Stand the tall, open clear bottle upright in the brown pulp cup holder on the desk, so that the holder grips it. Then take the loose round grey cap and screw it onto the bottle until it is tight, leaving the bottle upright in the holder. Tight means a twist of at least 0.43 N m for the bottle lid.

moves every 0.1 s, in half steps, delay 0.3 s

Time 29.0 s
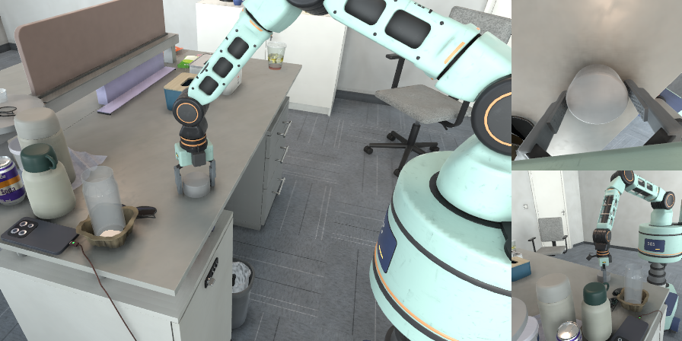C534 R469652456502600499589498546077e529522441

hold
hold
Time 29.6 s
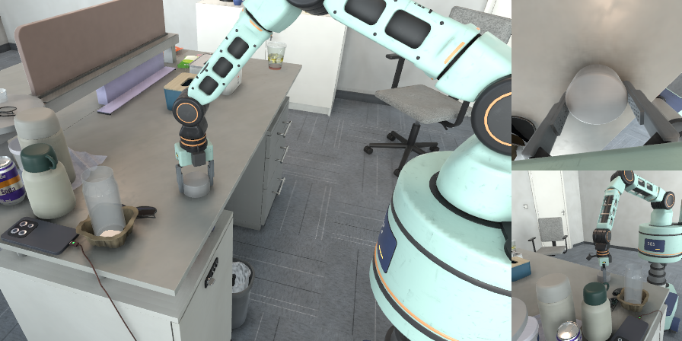C534 R469652456502600499589499546071e529521441

R476394472503458503500
R469390461502454505500
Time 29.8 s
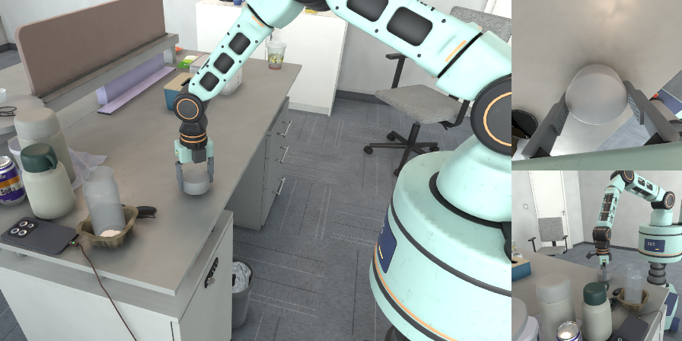C534 R469647456501600500585499552071e531517441

R460392451502452505500
R456394446501452504500
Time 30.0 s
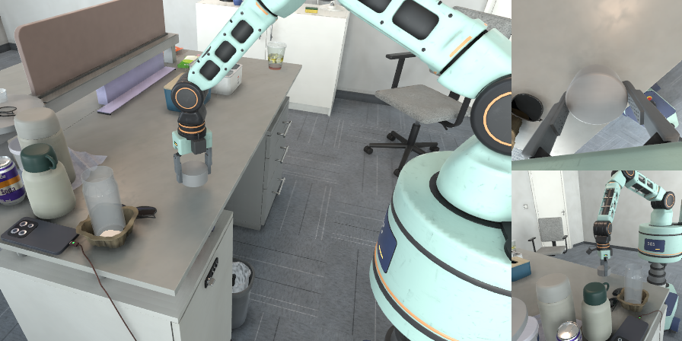C534 R467638454500600501579500562071e533512440

R453398442501452504500
R449402437501452504500
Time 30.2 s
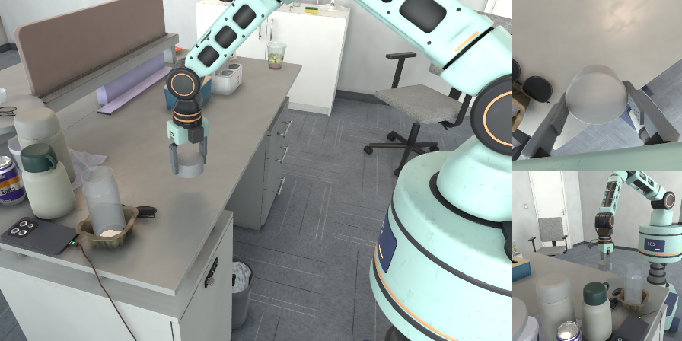C534 R463629450498600501569500572071e535507439

R444410431500452506500
R438420424500454506500
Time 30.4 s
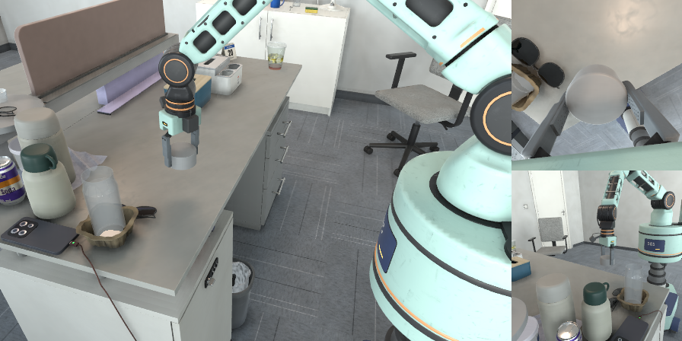C534 R459620445497600501559501581071e537503437

R435438421503454510500
R432456422506456513500
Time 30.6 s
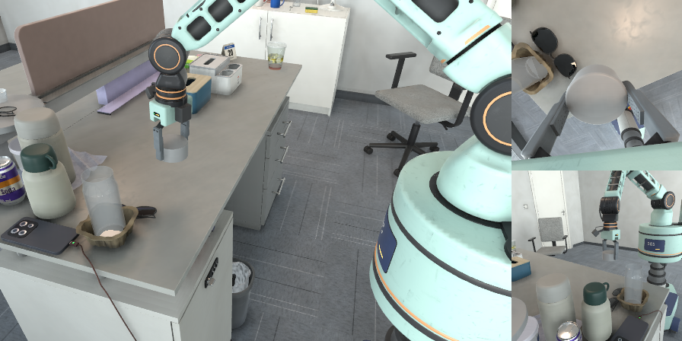C534 R454612440495600501547502588071e537500435

R429474419507456515500
R429486419507456517500
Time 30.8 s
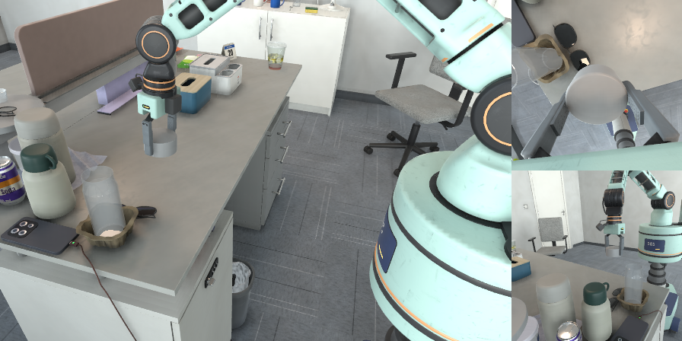C534 R448606433493600500535502594071e536500433

R429498419507456517500
R432508422507458517500
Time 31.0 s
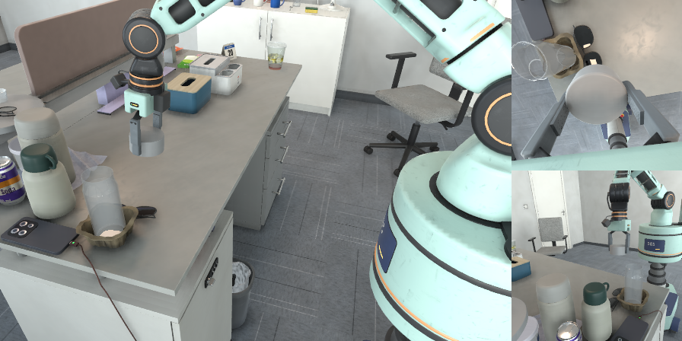C534 R442603427488599501522501598071e534500430

R444512433505466517500
R459514449502474511500
